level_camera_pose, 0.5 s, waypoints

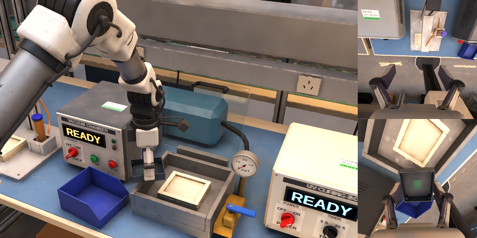R -74 605 781, 0 100 0, 17 0 -99, 72. L -599 331 1032, 0 100 0, 91 0 -42, 96. Camera 1586, 1 51 86, 100 -1 0
R481651445500600500517500401072 L350583508500600500591500458096

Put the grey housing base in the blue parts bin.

R458654444500600500567500426062
